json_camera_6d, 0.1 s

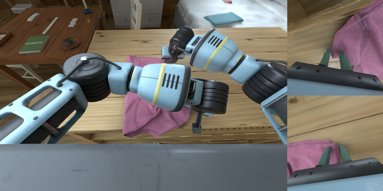R 146 -206 635, -2 7 100, 100 -2 2, 31. L 202 50 477, 15 21 97, -89 -40 22, 29. Base. Head 0 58. Camera 1268, 0 -53 -85
{"right": {"position": [0.146, -0.206, 0.635], "rotation": [-0.024, -0.997, 0.070, 1.000, -0.023, 0.020], "gripper": 0.031}, "left": {"position": [0.202, 0.050, 0.477], "rotation": [-0.433, 0.893, -0.124, -0.889, -0.401, 0.223], "gripper": 0.029}, "base": [0.000, 0.000, 0.000], "head": [0.001, 1.013]}

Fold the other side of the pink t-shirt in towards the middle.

{"right": {"position": [0.143, -0.205, 0.637], "rotation": [-0.026, -0.997, 0.070, 1.000, -0.025, 0.016], "gripper": 0.028}, "left": {"position": [0.199, 0.048, 0.478], "rotation": [-0.433, 0.893, -0.124, -0.889, -0.400, 0.223], "gripper": 0.026}, "base": [0.000, 0.000, 0.000], "head": [0.001, 1.012]}
